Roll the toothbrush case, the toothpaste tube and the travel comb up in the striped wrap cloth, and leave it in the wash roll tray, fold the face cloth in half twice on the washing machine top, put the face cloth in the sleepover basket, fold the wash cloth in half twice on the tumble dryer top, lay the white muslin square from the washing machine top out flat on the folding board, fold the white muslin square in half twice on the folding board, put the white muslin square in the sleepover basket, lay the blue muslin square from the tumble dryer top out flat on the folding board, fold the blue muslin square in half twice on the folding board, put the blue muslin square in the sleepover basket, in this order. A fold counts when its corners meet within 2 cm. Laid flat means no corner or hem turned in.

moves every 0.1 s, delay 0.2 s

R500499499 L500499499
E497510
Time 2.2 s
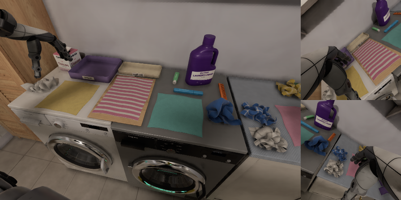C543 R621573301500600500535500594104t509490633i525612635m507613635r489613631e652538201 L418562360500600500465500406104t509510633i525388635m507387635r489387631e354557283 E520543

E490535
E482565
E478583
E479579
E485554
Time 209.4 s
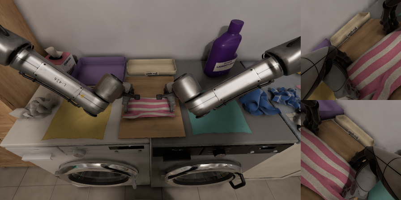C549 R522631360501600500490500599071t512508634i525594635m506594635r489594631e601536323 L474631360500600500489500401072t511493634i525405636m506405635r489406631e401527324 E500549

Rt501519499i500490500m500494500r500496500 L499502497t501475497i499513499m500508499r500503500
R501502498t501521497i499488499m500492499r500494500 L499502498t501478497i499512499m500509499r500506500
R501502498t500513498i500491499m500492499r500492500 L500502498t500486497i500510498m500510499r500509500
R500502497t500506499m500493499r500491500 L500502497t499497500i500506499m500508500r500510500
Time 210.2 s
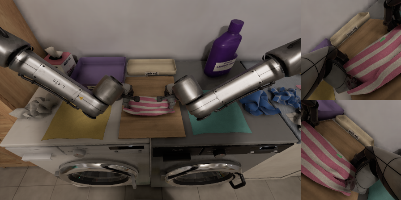C549 R522631358500600501490499600029t516533632i524576635m506579634r489578632e602537323 L474632359500600500489500401026t516465632i524425634m506421634r489422631e401528324 E500549

R501502496t498491502i500501500m500499500r500499500 L499503496t498510502i501498501m500501501r499500500
R501503496t499492502i500499500 L499503496t498508502r500501500
R501503496t499498501i500496500m500497500r500496500 L499503496t500502501i500503500m500503500r500504500
R501503496t500501500i500498500m500499500r500495500 L499503496t500498500m500501499r500505500
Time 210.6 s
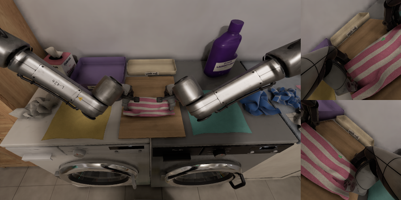C549 R522631357500600501490499600038t515526633i524580635m506580635r488580632e602537323 L474631358500600500489500401039t515475633i525420635m506419635r488420631e400528324 E500549

Rt500509498i500494499m500497499 L499503496t501490498i499507499m500503499r500505500
Rt501516497i500491498m500495499r500497500 Lt501483496i499510498m500505499
Rt501513497m500496499 Lt501486497i499508498r500502500
Rt500507499m500497500r500498500 Lt500494499i500504499r500503500
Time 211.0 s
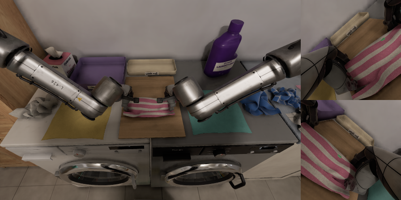C549 R522631357500600501490499600030t515531632i524576635m506577635r488575632e602537323 L474631357500600500489500401029t515469632i525425635m506423635r489425631e400528324 E500549

R500501499t499499501i500499500r500496500 Lt498502501i500501500m500502500r500504500
Rt498496502i500500501 Lt498505502i500499501m500501501
Rt498495502i500501501 Lt498506502r500502500
Rt498494502r500498500 Lt498506502r500502500
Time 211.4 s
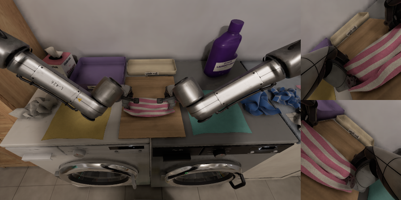C549 R522631356500600501490499600017t517539631i525571634m506573634r489572632e602537323 L474632357500600500489500401016t517460631i524430634m506427634r489429631e400528323 E500549

Rm500500501 Li500499501
Lt499505502
Rt499494501r500499500 Lr500501500
Rt499494502 Lr500501500
Lm500501500
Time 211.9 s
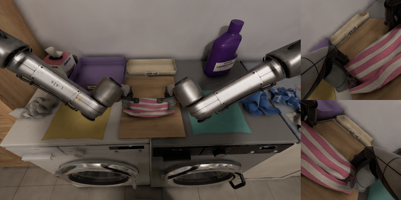C549 R522631357500600501490499600020t516537632i525572635m506573635r489569632e602537323 L474631357501600500489500401020t516464633i524429635m506427635r489431631e400528323 E500549

Lt499505501r500501500
hold
R501502498t499494501i500501500r500501500 Lt499506501r500499500
R501501498t499495502i500500501m500498500r500502500 L500502498t499504501i501501500m500502500r500497500
Rt499496501i500501500m500499500r500501500 L500501498t499501501m501500500r500499500
Rt500504499i500496499m500498499r500499500 Lt500495499i500504499m500502500r500502500
Rt501512497i499492498m500495499r500497500 Lt501488497i499508498m500503499
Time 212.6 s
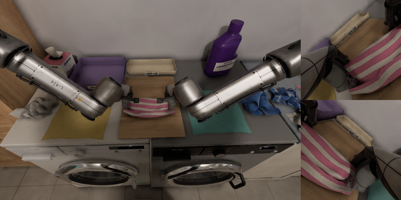C549 R522631356500600501490499600021t516536633i525573635m506573635r489569632e602537323 L474631357501600500489500401020t516465633i524429635m506428635r489431631e400528323 E500549

R500501499t501518494i499488497m500494498 L500501499t501484495i499510497m499505498
Rt501518493i499489497m500494498 Lt501482493i499511496m500506498r500502500
Rt501516494i499489497m500495498r500499500 Lt501485494i499511497
Rt500514495r500499500 Lt500487495r500502500
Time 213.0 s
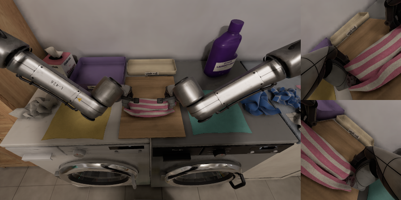C549 R522631356500600501490499600010t517542632i524568634m506568634r489567632e602537323 L474631357500600500489500401009t518457631i524434634m506432634r489433631e400528323 E500549

Rt500513495 L501501498t500489496m500502500
R499501499t500511496m500497500r500498500 Lt500490497m500503500r500502500
Rt500509497i499491498r500498500 Lt500493498i499509498m500502500r500502500
Rt500507498i499492498m500498500r500498500 Lt499495499i499508498r500502500
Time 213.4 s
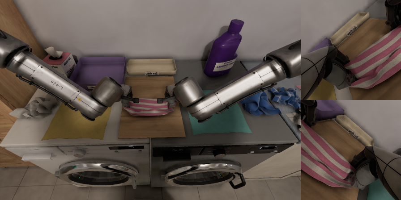C549 R523631356500600501490499600003t518547630i524567634m506565633r489566632e603537323 L474631357500600500490500401002t518453630i525435634m507435633r489435631e400528323 E500549

Rt500512496i499489497m500497499r500498500 Lt500491497i499510497m500503500r500502500
Rt501515494i499488496m500496499 L500501499t501486494i498513495m500504499r500502500
Rt501515494i499487496m500495499 Lt501485494m500505499
R499501498t501515494r500499500 Lt501485493i498514495r500501500
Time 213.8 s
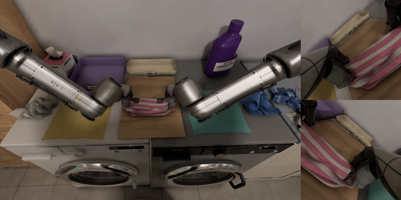C549 R523631357500600501490499600003t518547631i524566635m507564634r489563632e603537323 L474631357500600500490500401002t518453631i525435635m507436634r489438631e400528323 E500549

Rt501515493r500498500 Lt501485494
Rt501515493i499486495m499495498 Lt501485493r500501500
Rt501515493 Lt501484493i499514495m499504498
Rt501515493 Lt501484493r500501500
R499501498t501515493 Lt501484493
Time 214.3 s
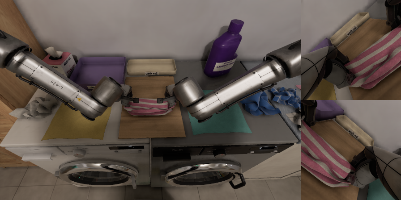C549 R523631356500600501490499600000t518548631i525566635m506563634r489561632e603537323 L473631357500600500489500401000t518453631i524435635m507437634r489439631e400528323 E500549

Rt501515493 L501501498t501484493
Rt501515493 Lt501484493
Rt501515493 Lt501484493
Rt501515493 Lt501484493
R499500499t501515493 Lt501484493
R499498499t501515493 L501498498t501484493
R499495499t501515493 L501495498t501484493
R499492498t501515493r500499500 L500493499t501485493
R499491498t501515493 L500492499t501485493i498514495
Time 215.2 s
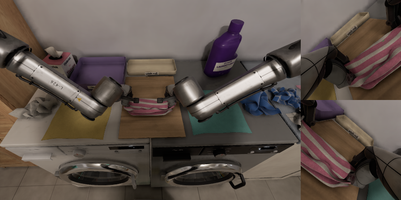C549 R523631356500600501490499600000t518548631i526566635m506562634r489561632e603537323 L474631357500600500490500401000t518453631i525435635m506437634r489440631e400527323 E500549

R499491499t501515494 L501491499t501485493
R499491499t501515494 L501491499t501485493
R500492499t501515494m500496499 L501491499t501485493m500504499
R500493499t501516493i497487496m500495499 L501492499t501484493
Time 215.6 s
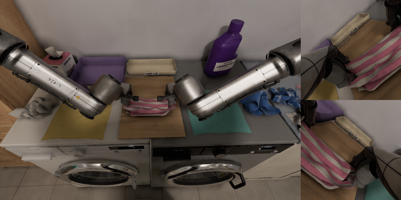C549 R523628356500600501490499600000t518549631i526564635m506562634r489560632e603535322 L474628356500600500489500401000t518452631i524436635m506438634r489440631e399525322 E500549

R499495499t501516493m500495498r500499500 L500495499t501484493r500501500
R499497499t501516493m500495498 Lt501484493i498514495
Rt501517492i498486495m500495498r500499500 L500499499t501484493m500504498
Rt501517492 Lt501484493
